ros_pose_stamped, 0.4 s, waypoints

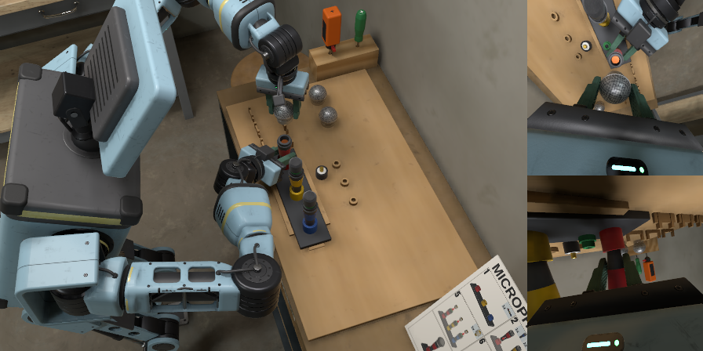R 509 132 76, 68 57 -46, -65 76 -1, 28. L 514 152 221, 0 0 -100, -90 43 0, 50. Base. Camera 414 -749 1291, 2 56 -83, 99 -13 -6
right_pose: {position: {x: 0.5085, y: 0.1320, z: 0.0757}, orientation: {x: -0.296, y: 0.800, z: 0.175, w: 0.492}}
right_gripper: {position: 0.0275}
left_pose: {position: {x: 0.5140, y: 0.1520, z: 0.2205}, orientation: {x: -0.533, y: 0.846, z: -0.001, w: 0.002}}
left_gripper: {position: 0.0498}
base: {forward: 0.0000, left: 0.0000, turn_left: 0.000}

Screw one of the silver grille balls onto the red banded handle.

right_pose: {position: {x: 0.5095, y: 0.1311, z: 0.0747}, orientation: {x: -0.295, y: 0.801, z: 0.174, w: 0.491}}
right_gripper: {position: 0.0000}
left_pose: {position: {x: 0.5082, y: 0.1281, z: 0.2151}, orientation: {x: -0.533, y: 0.846, z: -0.001, w: 0.002}}
left_gripper: {position: 0.0401}
